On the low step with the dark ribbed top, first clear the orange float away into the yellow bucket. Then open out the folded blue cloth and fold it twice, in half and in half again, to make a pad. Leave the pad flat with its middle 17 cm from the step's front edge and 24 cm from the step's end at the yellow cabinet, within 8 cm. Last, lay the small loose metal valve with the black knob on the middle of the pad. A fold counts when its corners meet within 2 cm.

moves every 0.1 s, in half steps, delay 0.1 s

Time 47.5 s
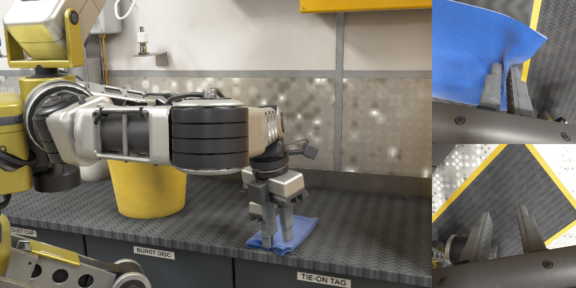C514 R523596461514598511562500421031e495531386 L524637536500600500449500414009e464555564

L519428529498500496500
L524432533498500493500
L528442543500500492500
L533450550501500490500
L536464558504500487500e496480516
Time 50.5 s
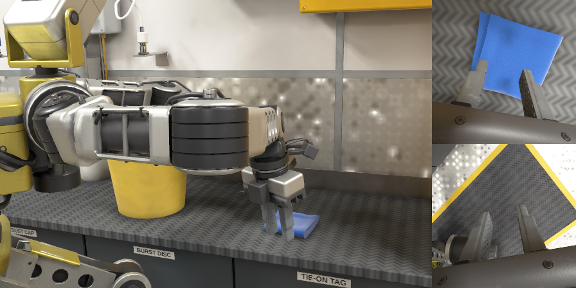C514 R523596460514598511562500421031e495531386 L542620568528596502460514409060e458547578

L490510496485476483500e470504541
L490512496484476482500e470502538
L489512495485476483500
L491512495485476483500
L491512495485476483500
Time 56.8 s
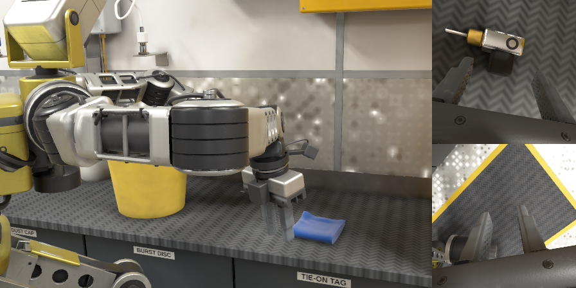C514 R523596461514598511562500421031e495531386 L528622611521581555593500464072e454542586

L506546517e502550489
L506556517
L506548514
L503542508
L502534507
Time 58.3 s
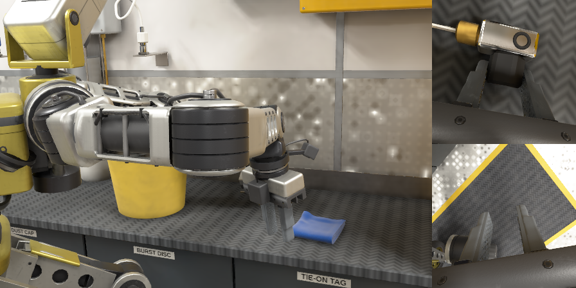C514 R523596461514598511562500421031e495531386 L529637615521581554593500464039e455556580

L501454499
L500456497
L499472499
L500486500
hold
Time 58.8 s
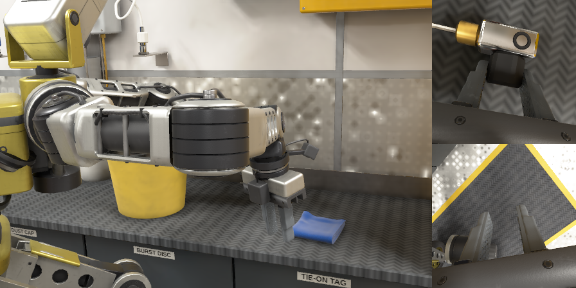C514 R523596461514598511562500421031e495531386 L529628614521581554593499464039e454550584

L501496501503500500500
hold
L504494493503502500500
L519484457503512500500e511482491
L536470415501524499500e518470487
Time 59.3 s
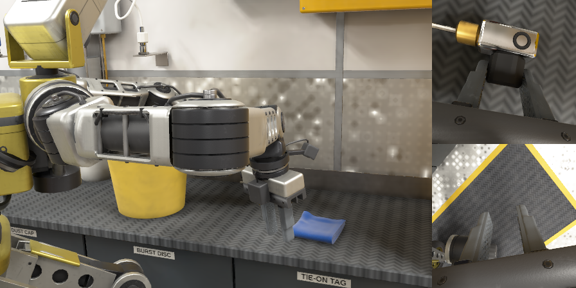C514 R523596461514599511562500421031e495531386 L530628613521581554593500463039e454550584

L544466395501530499500e521472481
L542472394503528500500e520480473
L543482393500530500500e527490465
L545486391500530500500e524492460
L543494393501530499500e527500454
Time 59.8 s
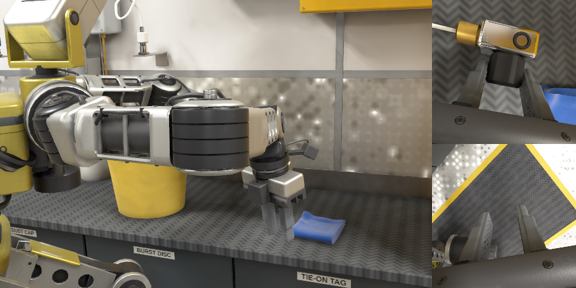C514 R523597461513599511562500421031e495531386 L541622585535581547580500440039e459544578

L543498390501530499500e527508448
L543502390501530499500e525514444
L542502391501530499500e524514440
L538512404501526499500e519524439
L530526424501520499500e511530442
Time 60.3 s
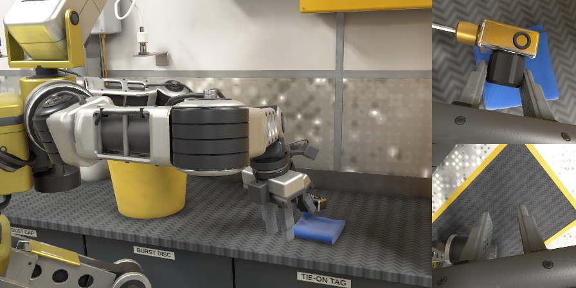C514 R523596461513599511562500421031e495531386 L552623556546581535560500420039e466547563

L517538456501512499500e507538455
L505542486e501534470
L499536501e499528483
L500522500e498518487
L500510500e498510493
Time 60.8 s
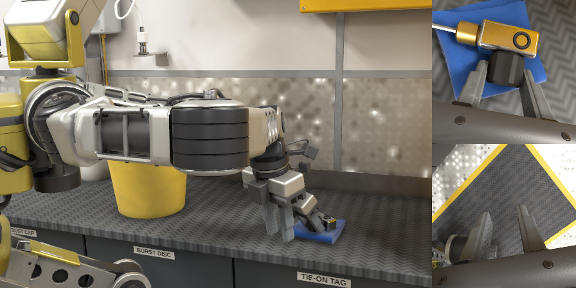C514 R523596461514598511562500421031e495531386 L555632548549581532555500416039e467556552

Le500502497
hold
hold
L500498500
hold
L500498500501500499500
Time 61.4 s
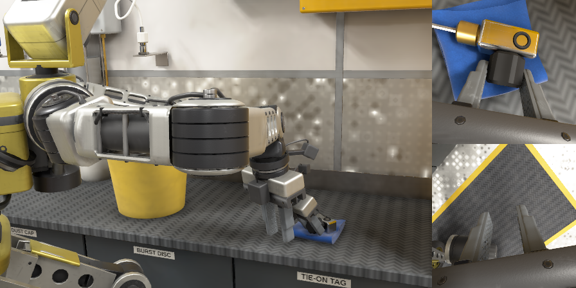C514 R523596461514598511562500421031e495531386 L555633548549581532555500416039e467557552

hold
L500502500500500500522
hold
hold
L500500500
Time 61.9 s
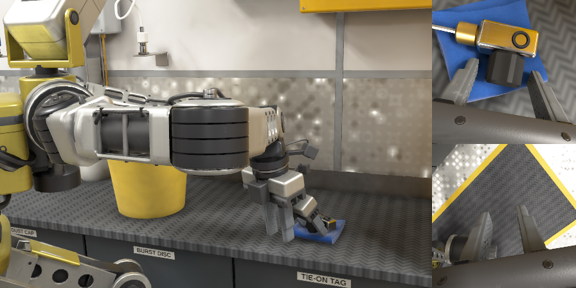C514 R523596461514598511562500421031e495531386 L555633548550580533555500416061e467557552

L500498500
L494480497499500501500
L489456495
L484440493
L480436492
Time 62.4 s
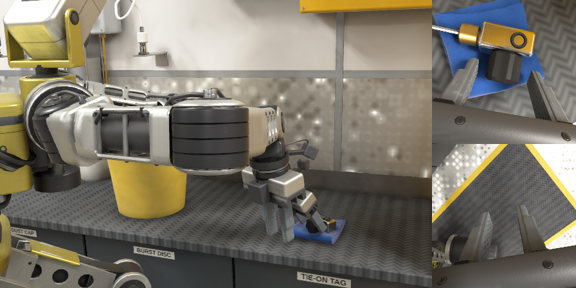C514 R523596461514598511562500421031e495531386 L554629548549581532555500416061e467553555

L473428497e493432543
L466418504
L462414505
L461418507
L473442505
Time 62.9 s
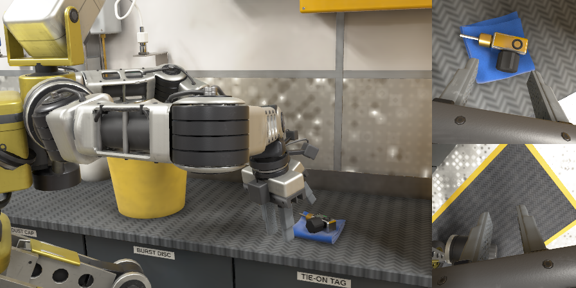C514 R523596461513599511562500421031e495530387 L546608547550581532554500416061e465536568

L489476503
hold
hold
hold
hold
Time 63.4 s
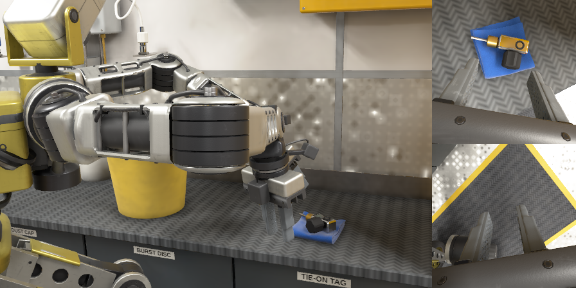C514 R523596461514598511562500421031e495530387 L543601548549581532555500416061e463530572

hold
hold
hold
hold
hold
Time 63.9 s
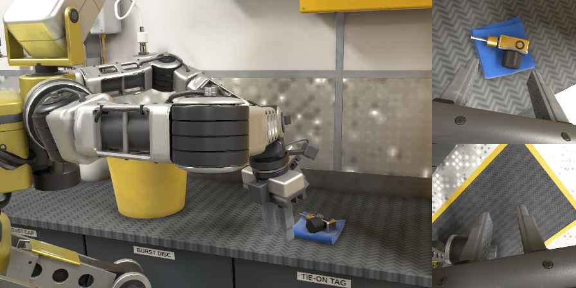C514 R523596461514598511562500421031e495530386 L543601548549581532555500416061e463530571

done
